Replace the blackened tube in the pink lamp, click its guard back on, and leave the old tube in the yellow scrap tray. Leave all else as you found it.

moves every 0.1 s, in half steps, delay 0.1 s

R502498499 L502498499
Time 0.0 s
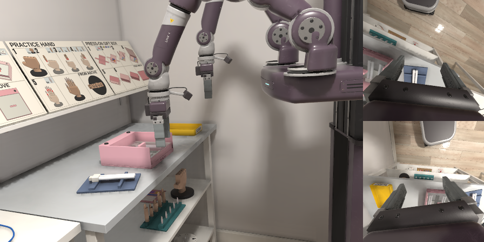C512 R526548574500600500489500401094e556428565 L481570494500600500489500401094e520456481

B504502497
B513507489
B524514479
B536520470
B545524463
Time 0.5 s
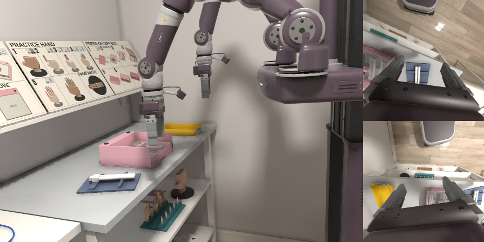C512 R522548574500600500484500401094e552428565 L474569496500600500484500401094e513456482

B550526459
B552527457
B551527457
B547525461
B539521468
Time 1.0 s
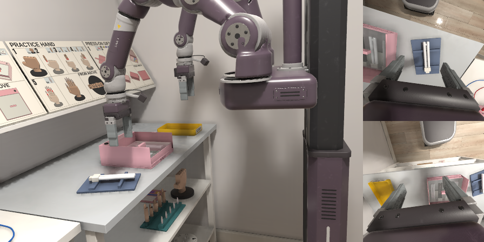C512 R503548576500600500469500405094e533428562 L443570507500600500469500405094e482456486

B529515476
B517509485
hold
hold
hold
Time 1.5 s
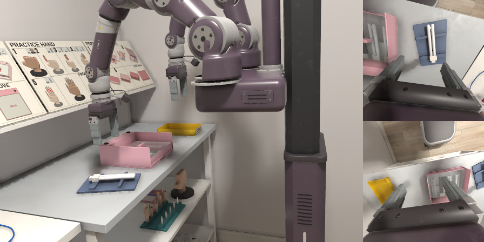C512 R497548578500600500463500407094e524428562 L432570512500600500463500407094e467455490

hold
hold
hold
hold
hold
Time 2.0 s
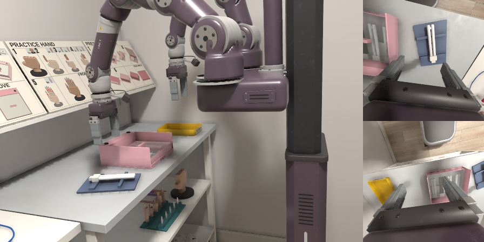C512 R497548578500600500463500407094e523428562 L432570513500600500463500407094e467456490

hold
hold
R495506512500500500460 L506500513501500502472
R489516526501500502460 L514500529501500504500
R483528544501500504461 L524502549504500507500
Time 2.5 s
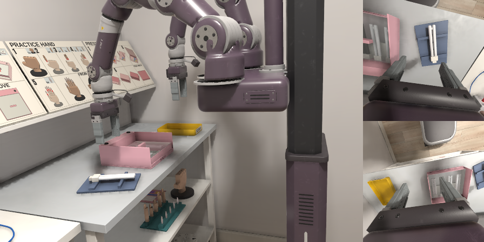C512 R496549580500600500463500407064e523429563 L433570514499600500463500407070e467456491

R478536562 L531502566505500511500
R474544576503500503500 L537502581506500513500
R469550583504500505500 L542502592506500513500
R468552586504500505500 L545502595506500515500
R467550584504500505500 L545504595508500514500
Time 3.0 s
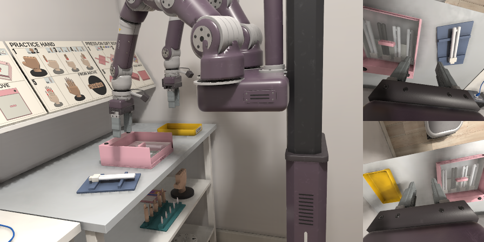C512 R489562599497600500463499407040e515440576 L443571536488599504463499407066e476457502

R471544575504502505500 L543508594508500512500
R474538561505500505500 L541514588506500513500
R481526543 L535528573505502511500
R489514528 L528538555506502507500
R494506514 L517536533
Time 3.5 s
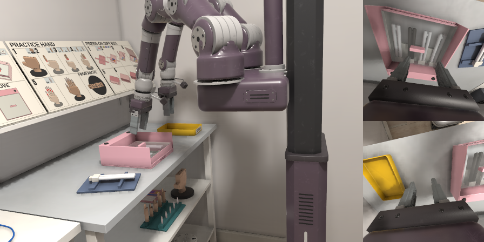C512 R482573616494600502463500407040e511455589 L453577560477597508463499407066e488465515

R497502505 L511526516
L504514505
L502506501
hold
hold
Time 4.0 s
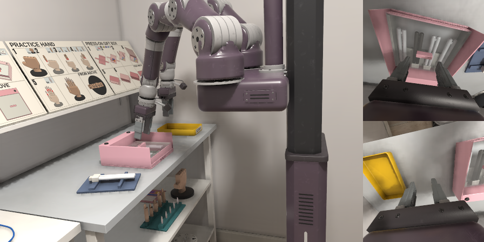C512 R481573618494600503463500407040e510457590 L455582564476597510463500407066e489472519

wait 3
R501496496 L501498496
R502496493
R503496495 L501496496
hold
L501498498
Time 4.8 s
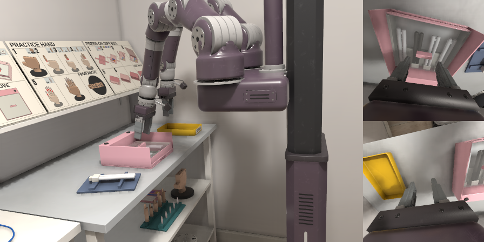C512 R481573617494600503463500407040e510456589 L455582563476597510463500407066e489472519

L501500498
L498512499
L496526499
L494538500
L491544498501500502500
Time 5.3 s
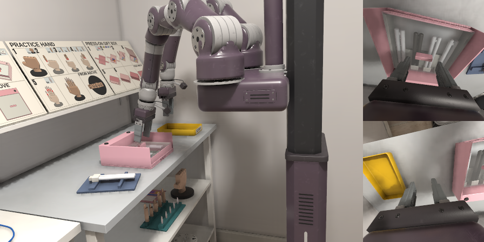C512 R481573617494600503463500407040e510456590 L454586564476597510463500407066e489475520

L493538498
L499524498
L501510498
hold
hold
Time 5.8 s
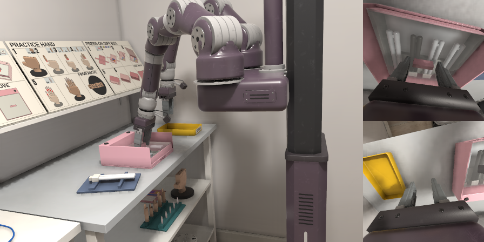C512 R481573617494600503463500407040e511456590 L453594564476596510463500407066e487483521

L501498498500500500460
L501498498500500500460
L501498498500500500460
L499498498500500500490
L499498498500500500490
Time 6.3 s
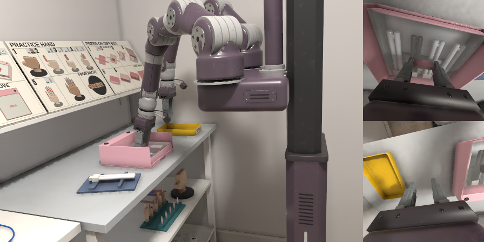C512 R481573617494600503463500407040e510456590 L453594564476597510463500407049e487483521

L499498498500500500490
R499498498
hold
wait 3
L501484498
L505468496
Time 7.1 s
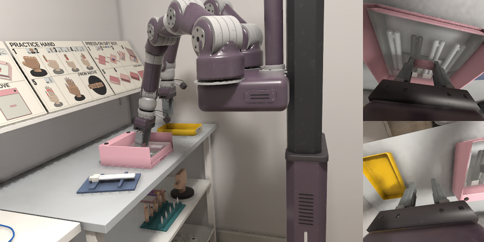C512 R481573617494600503463500407040e510456590 L453594564476597510462500407049e487483521

L514452492
L520440488
L523436487
L524438489
L518452491
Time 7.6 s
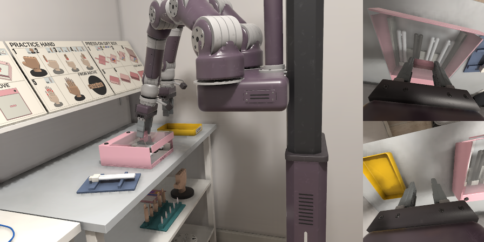C512 R481573617494600503463500407040e510456590 L457579562475596510462500407049e490470518

L510470493
L507484496
hold
hold
hold
L495498483
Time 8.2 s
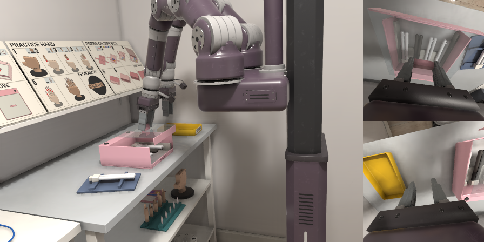C512 R481573617494600503463500407040e510456590 L459574562476597509463500407049e493464517

L491498467499500498500
L483496447
R498498494 L474496430499498496500
R492498486501502502500 L470498415496498495500
R480498474 L465498404496500495500
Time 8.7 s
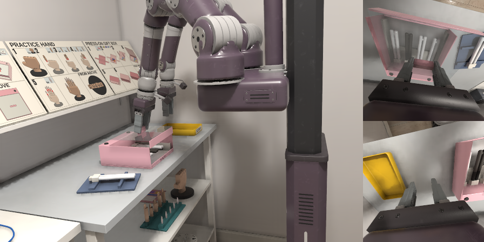C512 R481573617494600503463500407040e510456589 L455574551478597509463500407049e489460512

R464500460501500504500 L464498400496500495500
R449502444502498506500 L464498400496500495500
R437502432504500507500 L464498402494500493500
R431502426504500507500 L464498402494498493500
R428502421502500508500 L464498402496498493500
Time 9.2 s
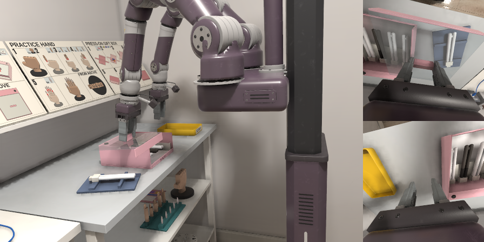C512 R469574605490599505463501407040e504456581 L445574525483598507462500407049e477455499

R426502421502500508500 L462496401496500493500
R428504422502500508500 L462496401496500495500
R431508424500500508500 L462496401499500496500
R442520433500500506500 L462498401
R454528446501500504500 L462498403
